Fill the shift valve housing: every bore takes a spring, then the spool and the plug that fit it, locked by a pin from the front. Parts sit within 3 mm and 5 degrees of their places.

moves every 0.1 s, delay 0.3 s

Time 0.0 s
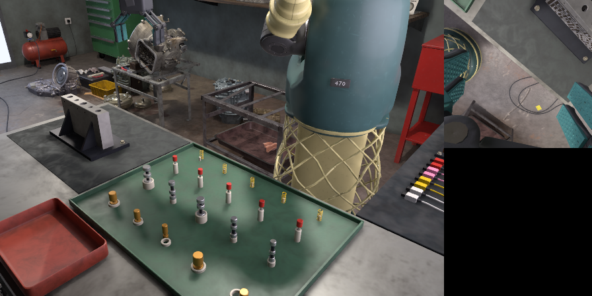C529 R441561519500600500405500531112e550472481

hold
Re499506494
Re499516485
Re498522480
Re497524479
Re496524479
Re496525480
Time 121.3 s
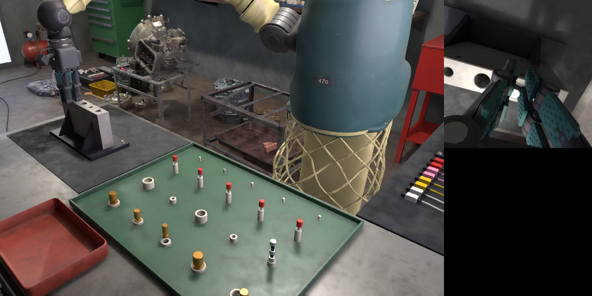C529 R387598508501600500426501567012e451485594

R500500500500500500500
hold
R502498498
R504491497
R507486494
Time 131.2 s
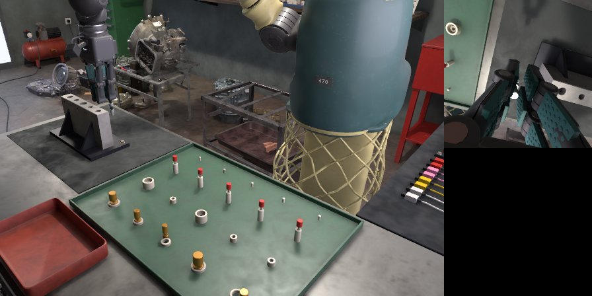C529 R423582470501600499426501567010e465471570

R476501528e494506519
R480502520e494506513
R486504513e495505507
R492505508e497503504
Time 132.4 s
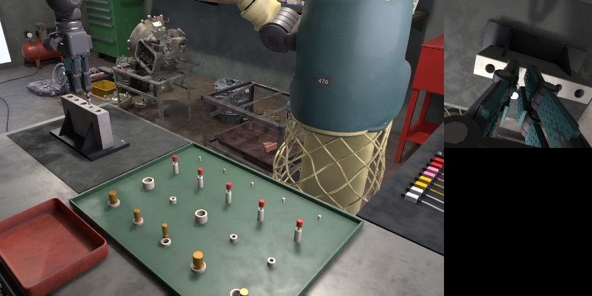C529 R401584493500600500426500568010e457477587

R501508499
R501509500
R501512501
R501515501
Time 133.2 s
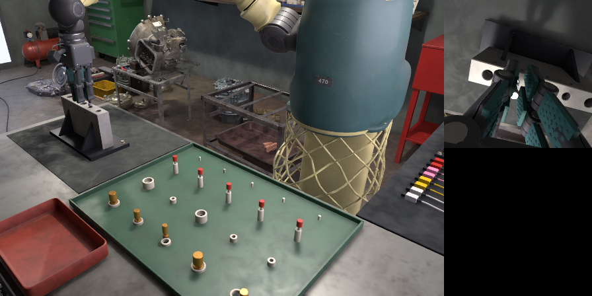C529 R402592493500600500426500568010e456479585

R501501500
hold
hold
hold
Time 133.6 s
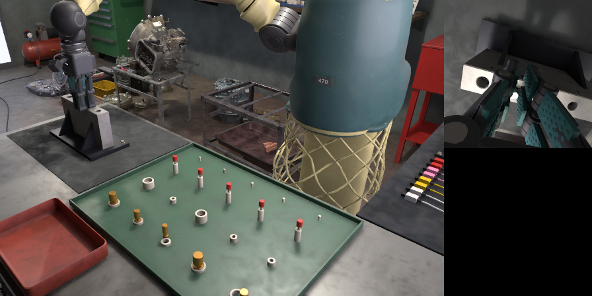C529 R402598493500600500426500568010e454481584

R500499500500500500520
hold
hold
hold
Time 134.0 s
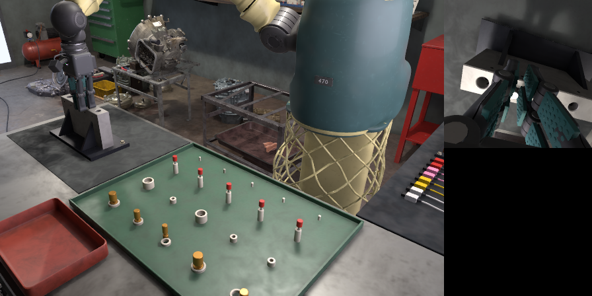C529 R402598493500600500426500568010e454481584

R502497499
R503491497
R505487492
R508486484
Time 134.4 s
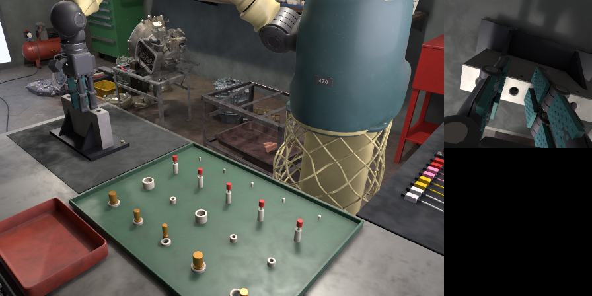C529 R402598493500600500426500568030e454481584

R512490475
R515495468e504498475
R517499462e503500470
R519501458e504501465
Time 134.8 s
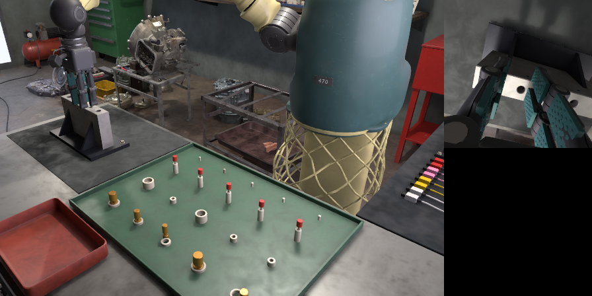C529 R404593489500600500426500568030e456479582

R520503455e505502462
R520504453e506505461
R520507453e506507460
R520511454e506509460
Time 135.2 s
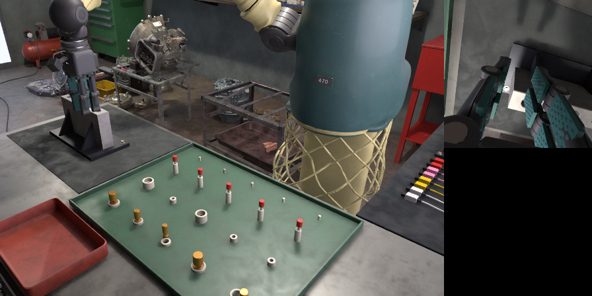C529 R411592473500600500426500568030e458479569

R520515456e506511460
R520518456e507514460
R519520456e507516460
R519520455e508518460
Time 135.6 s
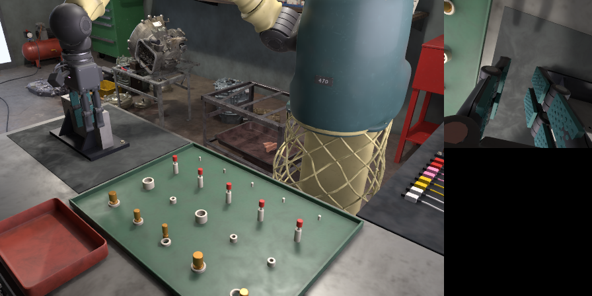C529 R419596453500600500426500568030e461481551

R519518457e508518462
R518516462e509517466
R516516468e508515472
R514518474e506516475
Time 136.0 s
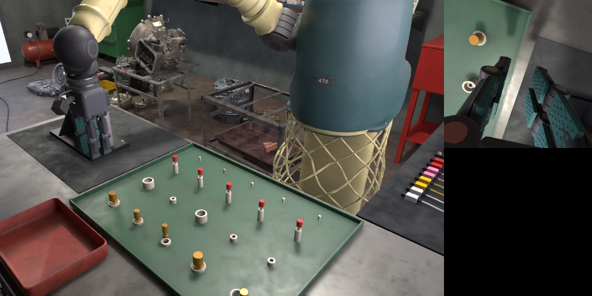C529 R428604433500600501426500568030e464488532

R509518481e503514482
R505515488
R503509494
R502503498
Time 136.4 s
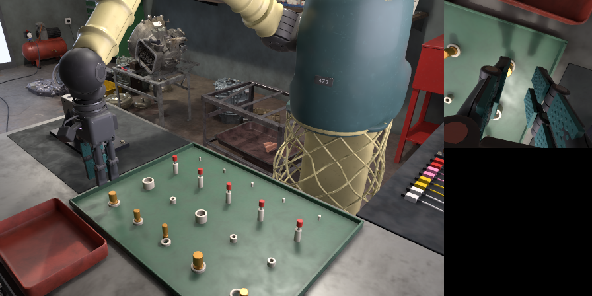C529 R435612419500600501426500568030e468496519

hold
R499500501
R499500501
hold
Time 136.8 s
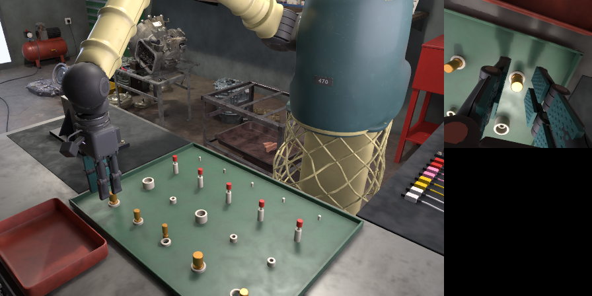C529 R436616415500600500426500568030e468499515

hold
R500504501
R499509502
R499512501
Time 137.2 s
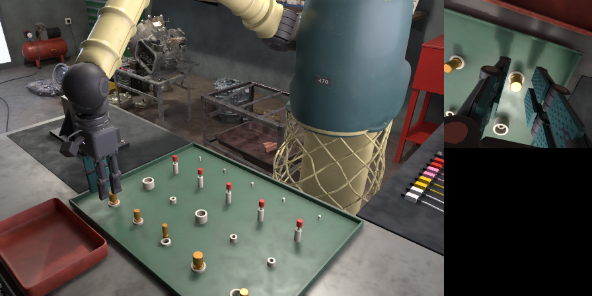C529 R436617416500600500426500568030e468499515

R500511500
R501507500
R501503501
hold
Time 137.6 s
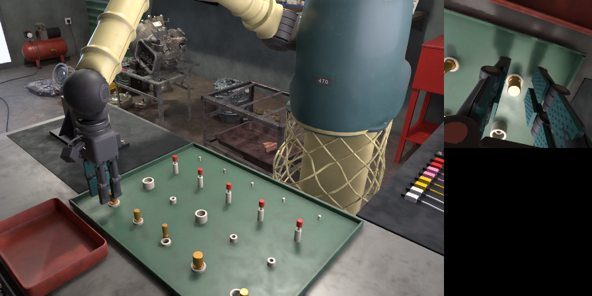C529 R436620416500600500426500568030e467500515

hold
R500500500500500500479
hold
hold
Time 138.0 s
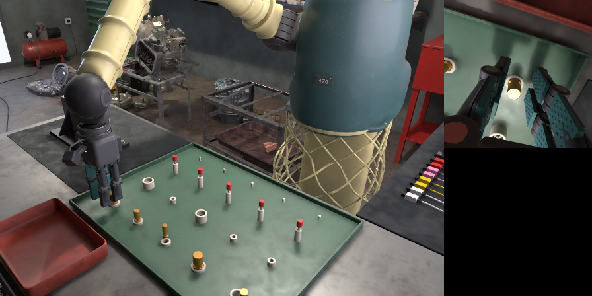C529 R436622416500600500426500568030e467501514

hold
hold
R501496500
R500490500
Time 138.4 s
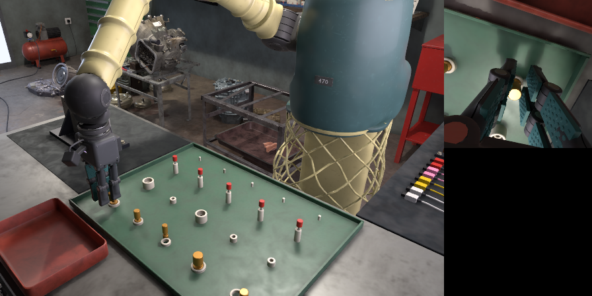C529 R436622416500600500426500568016e467502514

R500482500
R500478500
R500478500
R500480499
R501485499e500495504
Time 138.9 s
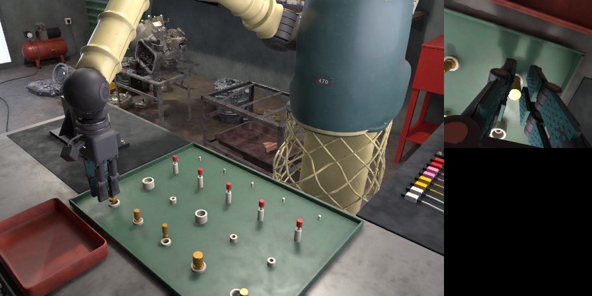C529 R435618416500600500426500568016e468499515

R501491500e499498503
Re500499501
R500499500
hold
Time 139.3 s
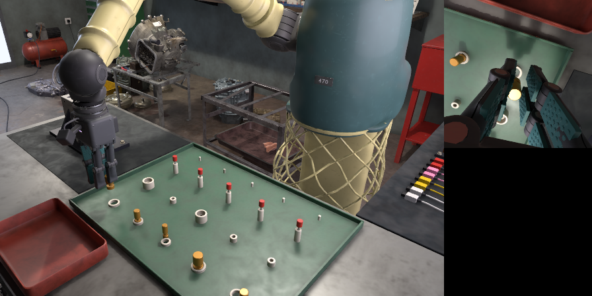C529 R436610416500600500426500568016e469496517

hold
R498499504
R495498510
R489495518
R485491526
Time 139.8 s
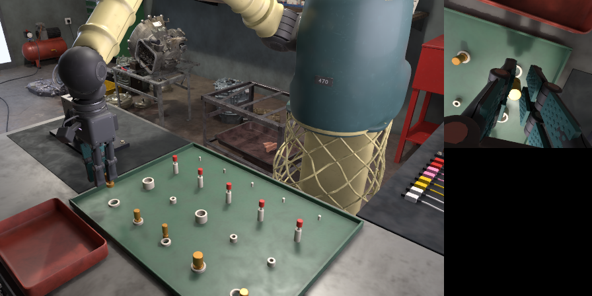C529 R436609416500600500426500568016e469495518

R482485534e489486531
R481480540e489483537
R479477541e490484538
R476476540e491486538
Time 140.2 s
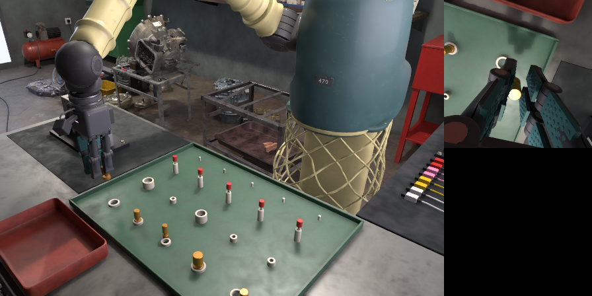C529 R431607423500600500426500568016e466492524

R475477542e491487539
R475477544e492488540
R474477544e493490539
R474477542e494492537
